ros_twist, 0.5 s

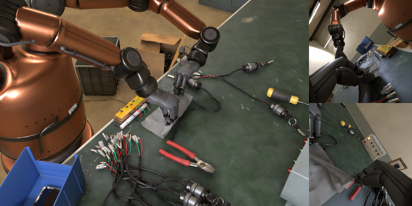R 554 135 93, 3 1 -100, 94 34 3, 0, tips 10 36 105, 14 43 106, 3 38 105, -10 38 102. L 481 284 49, 2 -50 -87, -3 87 -50, 0, tips 11 -33 105, 15 -44 106, 4 -42 106, -10 -38 102. Camera 933 -371 755, -47 55 -69, 79 61 -5

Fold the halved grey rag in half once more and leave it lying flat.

right_twist: {linear: {x: -0.055, y: -0.008, z: -0.018}, angular: {x: 0.08, y: -0.29, z: 0.00}}
right_gripper: {position: 0.000}
right_thumb: {thumb_x: 0.000, thumb_y: 0.000, thumb_z: 0.000}
right_index: {index_x: 0.000, index_y: 0.000, index_z: 0.000}
right_middle: {middle_x: 0.000, middle_y: 0.000, middle_z: 0.000}
right_ring: {ring_x: 0.000, ring_y: 0.000, ring_z: 0.000}
left_twist: {linear: {x: 0.000, y: 0.000, z: 0.000}, angular: {x: 0.00, y: 0.00, z: 0.00}}
left_gripper: {position: 0.000}
left_thumb: {thumb_x: 0.000, thumb_y: 0.000, thumb_z: 0.000}
left_index: {index_x: 0.000, index_y: 0.000, index_z: 0.000}
left_middle: {middle_x: 0.000, middle_y: 0.000, middle_z: 0.000}
left_ring: {ring_x: 0.000, ring_y: 0.000, ring_z: 0.000}
